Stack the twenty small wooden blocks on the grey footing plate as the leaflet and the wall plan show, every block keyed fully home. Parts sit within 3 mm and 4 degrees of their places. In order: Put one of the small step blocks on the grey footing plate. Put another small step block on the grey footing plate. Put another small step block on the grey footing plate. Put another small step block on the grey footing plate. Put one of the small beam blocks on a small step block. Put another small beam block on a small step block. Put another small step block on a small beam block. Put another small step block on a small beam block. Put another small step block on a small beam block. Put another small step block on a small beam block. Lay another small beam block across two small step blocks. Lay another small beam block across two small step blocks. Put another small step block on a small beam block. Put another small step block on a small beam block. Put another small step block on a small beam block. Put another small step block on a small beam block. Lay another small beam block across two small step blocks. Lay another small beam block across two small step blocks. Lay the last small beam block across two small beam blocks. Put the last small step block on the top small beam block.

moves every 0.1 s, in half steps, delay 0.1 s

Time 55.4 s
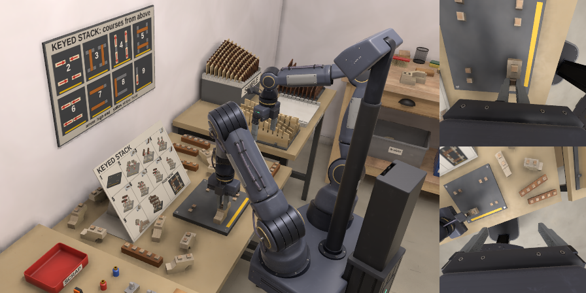C531 R557703617500600500566500575110e629626594 L520757571500600500590500457013e516639521

L501530498
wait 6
L501532498
hold
L501530498
hold
hold
hold
L501510498500500500500
L501518496
L501516496
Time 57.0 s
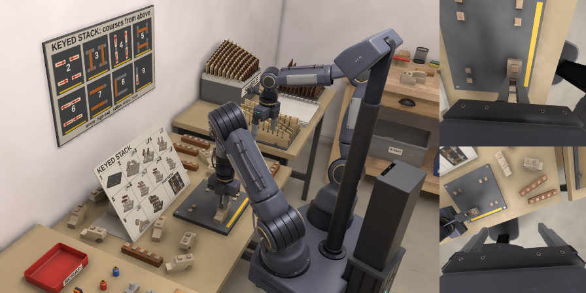C531 R557703617500600500566500575110e629626594 L520757571500600500590500457013e516639520

L501512496
L501508496
L501506496
L501504496
L501502496
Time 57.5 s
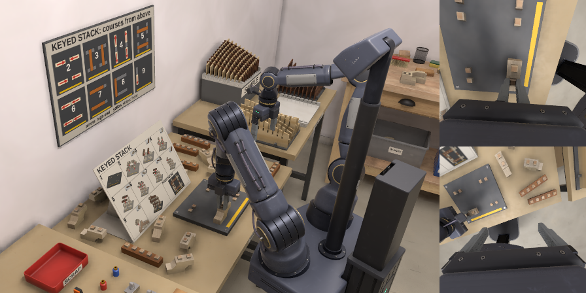C531 R556703617500600500566500575110e629626594 L520757571500600500590500457013e516639520

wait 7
L501500498
L501498496
hold
L501496498
L501496498498500499500
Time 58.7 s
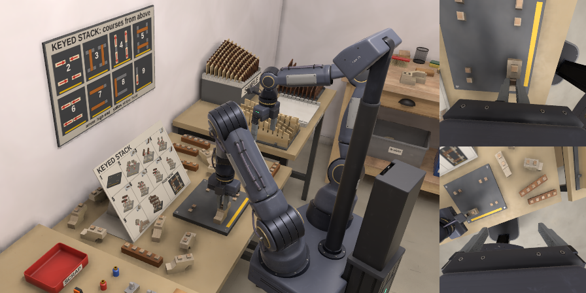C531 R556703617500600500566500575110e629626594 L520757571500600501590500457013e516639520

hold
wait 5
L501496498
L501492498
L501488498
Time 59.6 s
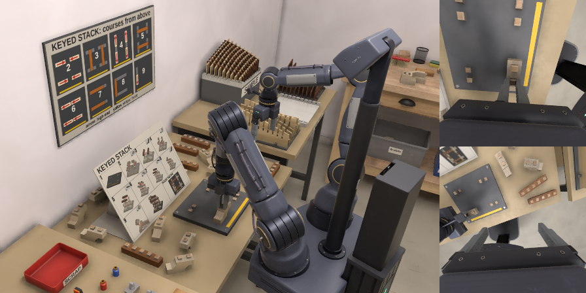C531 R556703617500600500566500575110e629626594 L520757571500600500590500457013e516639520

L501486498
L501488498
L500492500
L500498500
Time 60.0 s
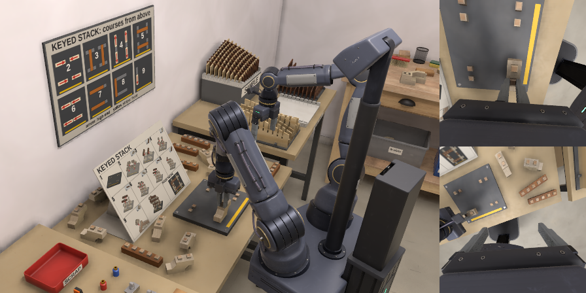C531 R556703617500600500566500575110e629626594 L520754571500600500590500457013e517638518

L501504498
L501508498
L501510498
L503510499
